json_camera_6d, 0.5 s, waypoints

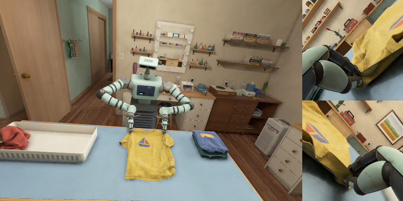R -166 247 1098, -6 99 -9, 13 -8 -99, 0, tips 14 39 102, 19 47 105, 7 45 104. L 106 266 1130, -6 99 -9, -13 8 99, 0, tips 14 -36 103, 19 -46 106, 5 -42 103. Base. Camera 1514, 11 -91 -41
{"right": {"position": [-0.166, 0.247, 1.098], "rotation": [0.990, 0.075, 0.119, 0.125, -0.080, -0.989], "gripper": 0.000, "thumb": [0.014, 0.039, 0.102], "index": [0.019, 0.047, 0.105], "middle": [0.007, 0.045, 0.104]}, "left": {"position": [0.106, 0.266, 1.130], "rotation": [-0.990, -0.073, -0.120, -0.125, 0.080, 0.989], "gripper": 0.000, "thumb": [0.014, -0.036, 0.103], "index": [0.019, -0.046, 0.106], "middle": [0.005, -0.042, 0.103]}, "base": [0.000, 0.000, 0.000]}

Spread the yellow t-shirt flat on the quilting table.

{"right": {"position": [-0.168, 0.246, 1.104], "rotation": [0.990, 0.072, 0.118, 0.122, -0.054, -0.991], "gripper": 0.007, "thumb": [0.013, 0.028, 0.105], "index": [0.018, 0.049, 0.106], "middle": [0.003, 0.050, 0.106]}, "left": {"position": [0.107, 0.263, 1.137], "rotation": [-0.991, -0.074, -0.111, -0.116, 0.057, 0.992], "gripper": 0.007, "thumb": [0.013, -0.028, 0.104], "index": [0.017, -0.049, 0.106], "middle": [0.004, -0.050, 0.105]}, "base": [0.000, 0.000, 0.000]}
